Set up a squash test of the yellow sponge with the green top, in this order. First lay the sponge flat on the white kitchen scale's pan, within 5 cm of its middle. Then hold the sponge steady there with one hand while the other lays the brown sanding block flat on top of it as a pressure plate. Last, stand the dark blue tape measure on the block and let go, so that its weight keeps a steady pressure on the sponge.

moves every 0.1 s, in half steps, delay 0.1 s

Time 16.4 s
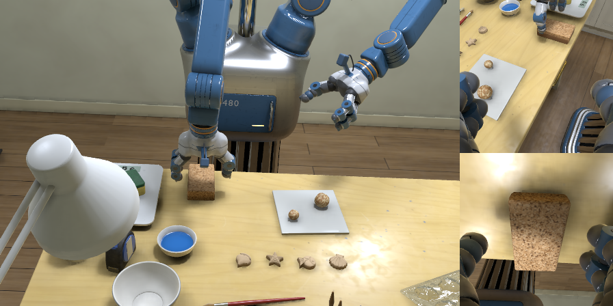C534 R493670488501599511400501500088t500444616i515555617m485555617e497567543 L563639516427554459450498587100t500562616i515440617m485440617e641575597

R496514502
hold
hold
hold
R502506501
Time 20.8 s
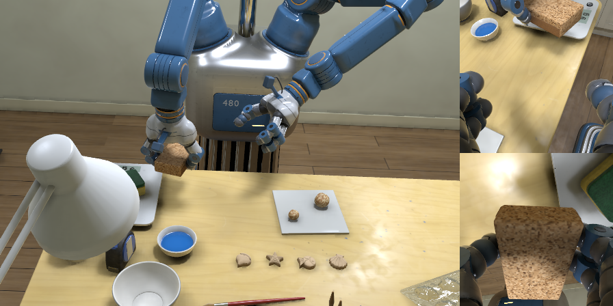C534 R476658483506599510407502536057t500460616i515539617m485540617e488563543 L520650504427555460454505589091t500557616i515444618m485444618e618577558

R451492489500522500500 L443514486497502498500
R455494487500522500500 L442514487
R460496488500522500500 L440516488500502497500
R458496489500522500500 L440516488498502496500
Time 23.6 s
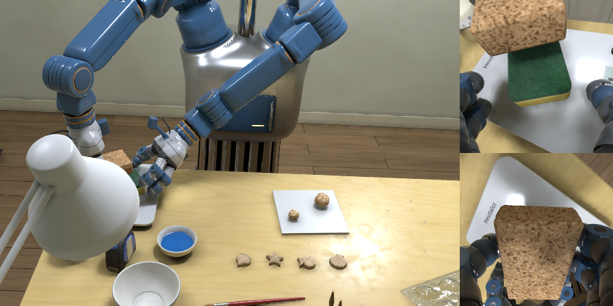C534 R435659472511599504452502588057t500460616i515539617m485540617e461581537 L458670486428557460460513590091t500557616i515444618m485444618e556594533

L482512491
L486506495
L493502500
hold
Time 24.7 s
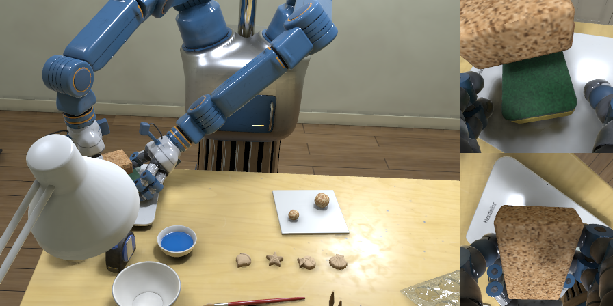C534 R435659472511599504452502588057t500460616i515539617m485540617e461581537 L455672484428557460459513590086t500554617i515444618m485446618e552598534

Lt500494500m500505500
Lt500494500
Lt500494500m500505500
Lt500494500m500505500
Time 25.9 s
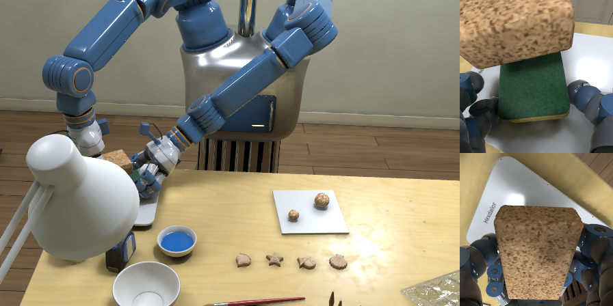C534 R435659472511599504452502588057t500460616i515539617m485540617e461581537 L455672484428557460459513590065t500539616i515444618m485458618e552598534

Lm500504500
Lm500504500
Lm500504499
Lm500504499
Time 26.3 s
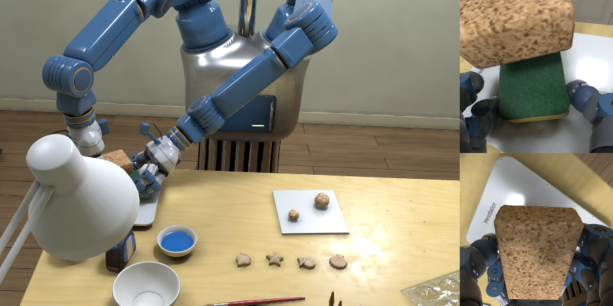C534 R435659472511599504452502588057t500460616i515539617m485540617e461581537 L455672484428557460459513590063t500537617i515444618m485460619e552598534

Lm500504499
Lt500499499m500504499
hold
hold
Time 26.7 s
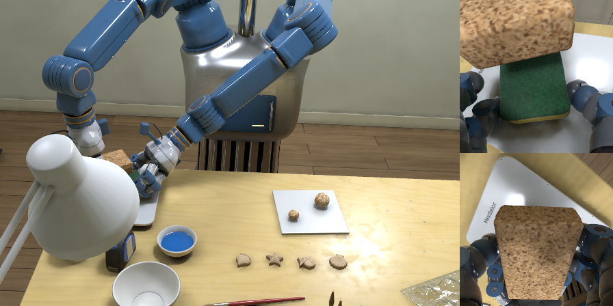C534 R435659472511599504452502588057t500460616i515539617m485540617e461581537 L455672484428557460459513590062t500537617i515444618m485462618e552598534

hold
R508502506
R517504510
R526508512
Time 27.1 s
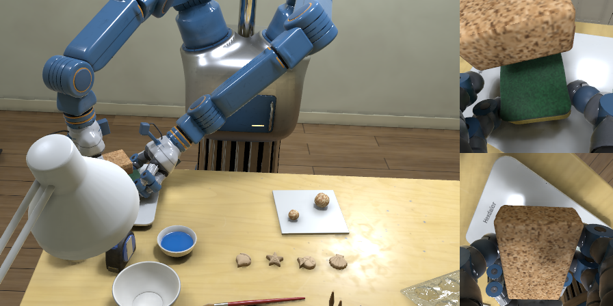C534 R436659473511599504452502588057t500460616i515539617m485540617e462580537 L455672484428557460459513590062t500538616i515444618m485462618e552598534

R529512514
R525520513
R517524510
R508522506
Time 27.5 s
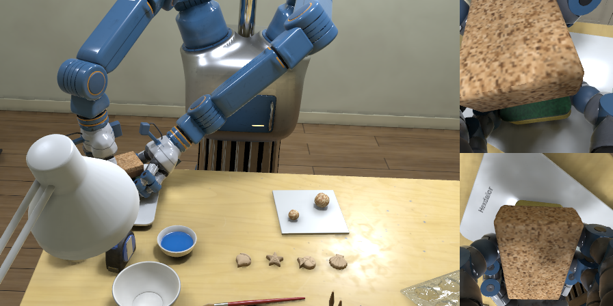C534 R441662475511599504452502588057t500460616i515539617m485540617e467577537 L455672484428557460459513590062t500538616i515444618m484462618e552598534

R505514504e510508497
R500506503
hold
hold
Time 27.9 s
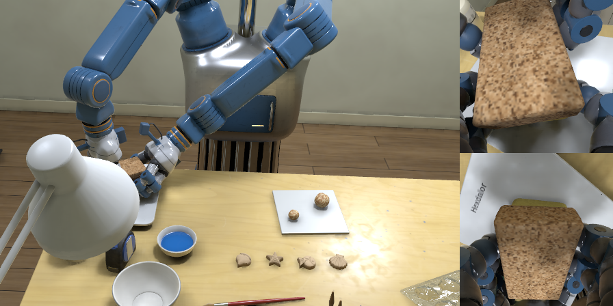C534 R443666476511599504452502588057t500460616i515539617m485540617e468578537 L455672484428557460459513590062t500538616i515444618m484462618e552598534

hold
hold
hold
hold
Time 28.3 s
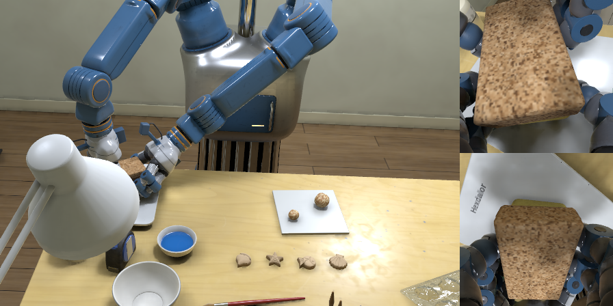C534 R442666476511599504452502588057t500460616i515539617m485540617e468578537 L455672484428557460459513590062t500538616i515444618m484462618e552598534

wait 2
R500500500
R500502500
R499506502
R499506502
R499506502
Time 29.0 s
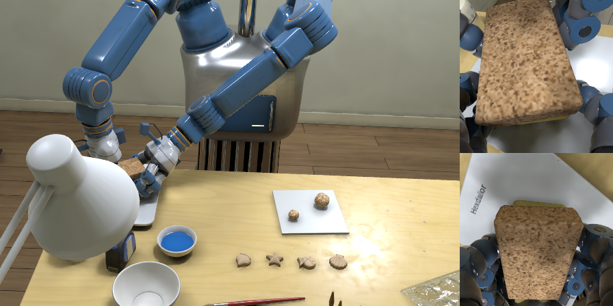C534 R442666476511599504452502588057t500460616i515539617m485540617e468579537 L455672484428557460459513590062t500538616i515444618m484462618e552598534

hold
R502502501
hold
hold
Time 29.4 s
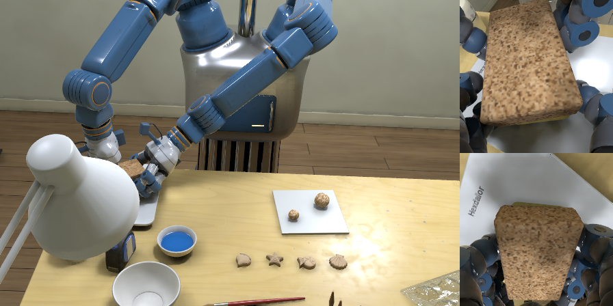C534 R442667476511599504452502588057t500460616i515539617m485540617e468579536 L455672484428557460459513590062t500538616i515444618m484462618e552598534

hold
hold
hold
R500502503
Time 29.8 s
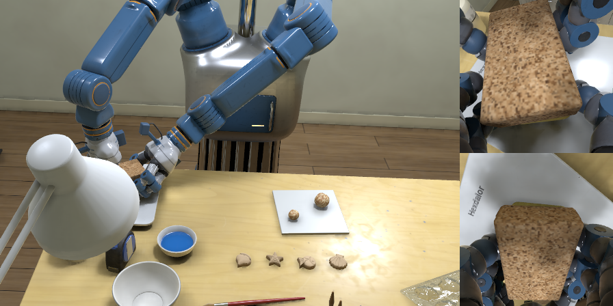C534 R442667476511599504452502588057t500460616i515539617m485540617e468579536 L455672484428557460459513590062t500538616i515444618m484462618e552598534

Rt500510498i500489497m500489497
R500498500
R499498502 Lt500498500m500503500
hold
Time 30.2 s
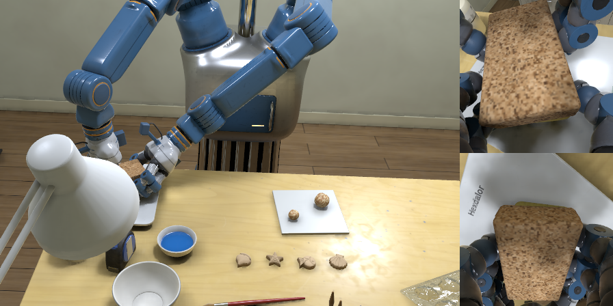C534 R442668476511599504452502588056t500460616i515539617m485539617e468579536 L455672484428557460459513590062t500538616i515444618m485462618e552598534

hold
Lm500503500
Lm500504500
Rt500510499i500492499m500492499
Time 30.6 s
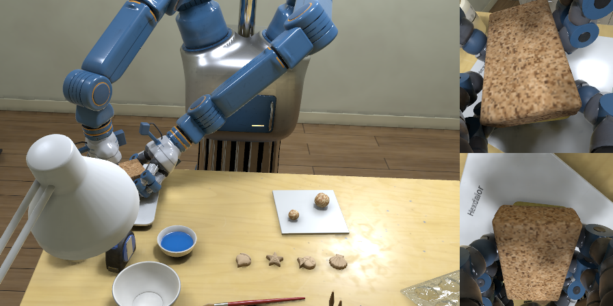C534 R442668476511599504452502588056t500459616i515538617m485539617e468579536 L455672484428557460459513590062t500538616i515444618m484463618e552598534

Rt500504500i500497500m500497500
Rt500499500i500501500m500501500 Lm500504499
hold
Rt500498500i500502500m500502500 Lm500504499
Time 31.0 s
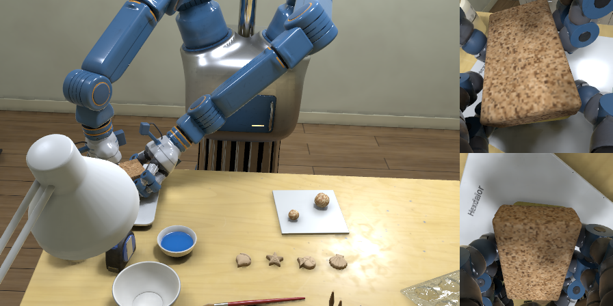C534 R442667476511599504452502588058t500458616i515539617m485539617e468579536 L455672484428557460459513590061t500538616i515444618m484464618e552598534

Rt500498500i500502500m500502500
Rt500496500i500505500m500505500
Rt500489499i500510500m500510500
Ri500511500m500510500
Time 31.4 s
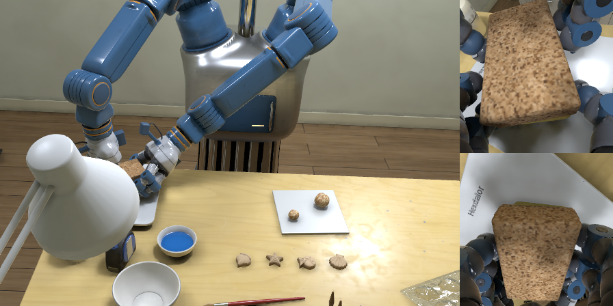C534 R442667476511599504452502588063t500456616i515541617m485542617e468579536 L455672484428557460459513590061t500538616i515444618m484464618e552598534

Rt500493500m500508500
hold
hold
hold
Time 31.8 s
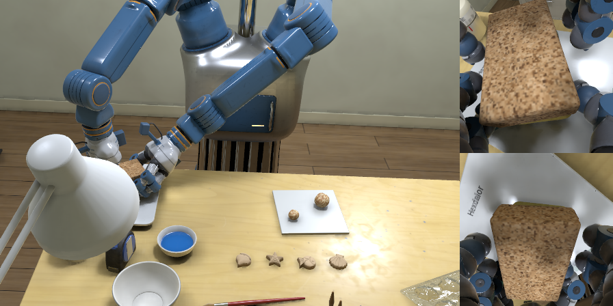C534 R442668476511599504452502588082t500446616i515552617m485551617e468579536 L455672484428557460459513590061t500538616i515444618m484464618e552598534

hold
R497490500
R494478501
R493466500
R493458500
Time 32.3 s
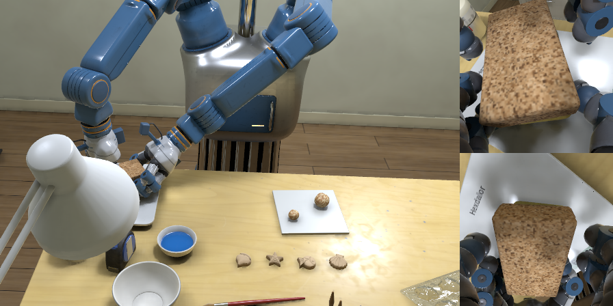C534 R442665476511599504452502588083t500446616i515552617m485552617e468578537 L455672484428557460459513590061t500538616i515444618m484464618e552598534

R491456498
R492460497
R497470498
R500480497
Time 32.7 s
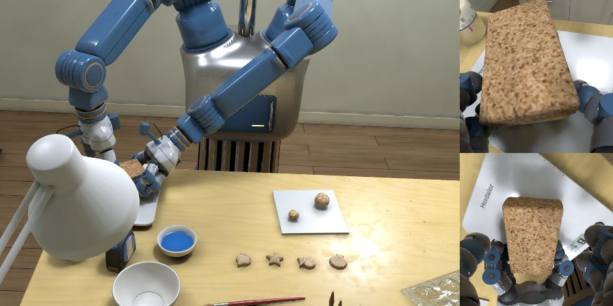C534 R440656475511599504452502588083t500446616i515552617m485552617e467574538 L455672484428557460459513590061t500538616i515444618m484464618e552598534

R501488498
hold
hold
R499500502
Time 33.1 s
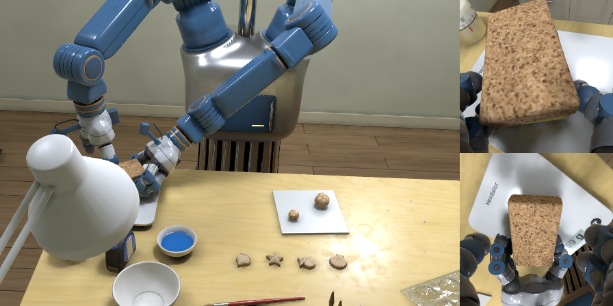C534 R440654475511599504452502588083t500446616i515552617m485552617e467573538 L455672484428557460459513590061t500538616i515444618m484464618e552598534

Lt500505500m500497500
Lt500506501m500496501
Lt500506501m500496501
Lt500506501m500496501
